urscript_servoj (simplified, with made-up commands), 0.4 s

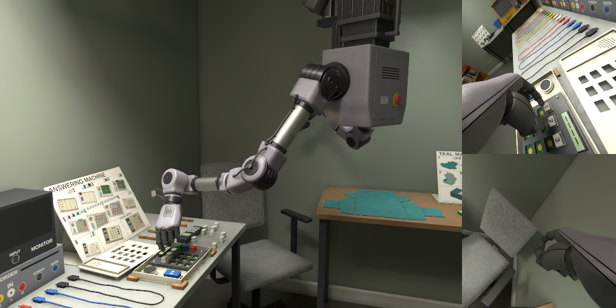R joints 34 28 98 28 -94 4, 592 -425 369, 0 0 -100, 100 0 0, 0, tips 33 78 94, 26 110 121, 5 40 64, -11 37 59, -27 36 54. L joints 11 31 66 5 -96 116, 365 598 70, 4 -13 -99, 61 -78 13, 11, tips 15 -29 124, 22 -65 125, 5 -44 74, -11 -40 65, -27 -38 59. Torso joints 730. Base. Camera -631 1177 543, 75 -65 -14, -66 -75 -1
right: servoj([0.5916, 0.4907, 1.7190, 0.4920, -1.6459, 0.0713])
right: rq_move(255)
right: set_thumb([0.033, 0.078, 0.094])
right: set_index([0.026, 0.110, 0.121])
right: set_middle([0.005, 0.040, 0.064])
right: set_ring([-0.011, 0.037, 0.059])
right: set_little([-0.027, 0.036, 0.054])
left: servoj([0.1965, 0.5356, 1.1498, 0.0882, -1.6765, 2.0188])
left: rq_move(226)
left: set_thumb([0.015, -0.029, 0.124])
left: set_index([0.022, -0.065, 0.125])
left: set_middle([0.005, -0.044, 0.074])
left: set_ring([-0.011, -0.040, 0.065])
left: set_little([-0.027, -0.038, 0.059])
set_torso([0.730])
set_base([0.000, 0.000, 0.0000])

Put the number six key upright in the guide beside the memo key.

right: set_index([0.027, 0.110, 0.121])
left: servoj([0.1934, 0.3779, 1.2523, -0.1475, -1.6414, 1.8082])
left: set_thumb([0.015, -0.028, 0.124])
left: set_index([0.022, -0.065, 0.126])
left: set_ring([-0.011, -0.040, 0.066])
left: set_little([-0.027, -0.038, 0.060])
